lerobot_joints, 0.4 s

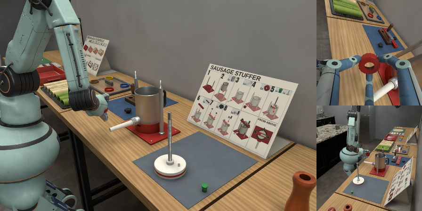R joints 68 27 135 59 72 -78, 240 -153 132, 54 66 -52, 76 -65 -4, 44, tips 0 -30 146, 27 15 146, -25 15 146. Torso joints 277. Base. Camera -178 -1087 566, 56 73 -40, 78 -62 -3
{"j1.pos": 67.7, "j2.pos": 27.1, "j3.pos": 135.4, "j4.pos": 58.5, "j5.pos": 72.3, "j6.pos": -77.7, "grip.pos": 31, "thumb_x.pos": 0.0, "thumb_y.pos": -30.5, "thumb_z.pos": 146.1, "index_x.pos": 26.8, "index_y.pos": 15.1, "index_z.pos": 145.9, "middle_x.pos": -25.1, "middle_y.pos": 14.7, "middle_z.pos": 145.7, "t1.pos": 276.9, "forward.pos": 0.0, "left.pos": 0.0, "turn_left.pos": 0.0}

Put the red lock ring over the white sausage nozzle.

{"j1.pos": 73.5, "j2.pos": 35.5, "j3.pos": 133.3, "j4.pos": 59.6, "j5.pos": 78.4, "j6.pos": -71.0, "grip.pos": 21, "thumb_x.pos": 0.0, "thumb_y.pos": -10.0, "thumb_z.pos": 137.9, "index_x.pos": 2.3, "index_y.pos": -1.3, "index_z.pos": 133.8, "middle_x.pos": -0.8, "middle_y.pos": 1.7, "middle_z.pos": 133.7, "t1.pos": 276.9, "forward.pos": -0.1, "left.pos": 0.0, "turn_left.pos": 0.0}
